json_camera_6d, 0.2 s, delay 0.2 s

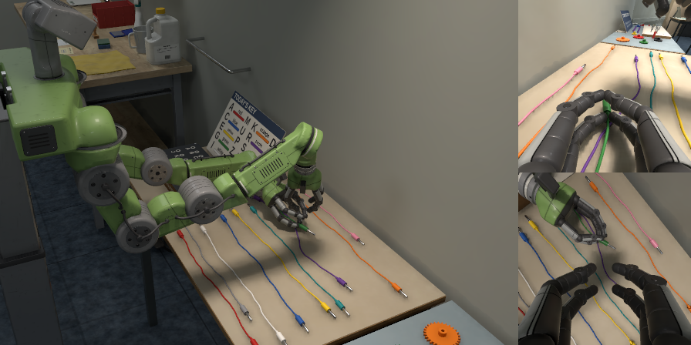R 129 89 1657, 4 68 73, 99 9 -13, 21, tips 18 -18 147, 18 19 147, -18 18 147, -18 -18 147. L 128 144 1805, 66 67 -33, -68 35 -64, 0, tips 18 4 147, 18 -6 149, -18 -3 146, -18 14 148. Base. Camera 1051, 1 -87 -49
{"right": {"position": [0.129, 0.089, 1.657], "rotation": [0.155, -0.726, 0.670, 0.987, 0.088, -0.134], "gripper": 0.021, "thumb": [0.018, -0.018, 0.147], "index": [0.018, 0.019, 0.147], "middle": [-0.018, 0.018, 0.147], "ring": [-0.018, -0.018, 0.147]}, "left": {"position": [0.128, 0.144, 1.805], "rotation": [0.318, -0.652, -0.688, -0.681, 0.348, -0.644], "gripper": 0.000, "thumb": [0.018, 0.004, 0.147], "index": [0.018, -0.006, 0.149], "middle": [-0.018, -0.003, 0.146], "ring": [-0.018, 0.014, 0.148]}, "base": [0.000, 0.000, 0.000]}

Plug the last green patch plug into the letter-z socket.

{"right": {"position": [0.128, 0.089, 1.656], "rotation": [0.155, -0.726, 0.670, 0.987, 0.087, -0.134], "gripper": 0.021, "thumb": [0.018, -0.019, 0.147], "index": [0.018, 0.019, 0.147], "middle": [-0.018, 0.019, 0.147], "ring": [-0.018, -0.018, 0.147]}, "left": {"position": [0.117, 0.092, 1.806], "rotation": [0.487, -0.329, -0.809, -0.751, 0.316, -0.580], "gripper": 0.000, "thumb": [0.018, -0.013, 0.138], "index": [0.018, 0.020, 0.134], "middle": [-0.018, 0.018, 0.134], "ring": [-0.018, -0.013, 0.135]}, "base": [0.000, 0.000, 0.000]}
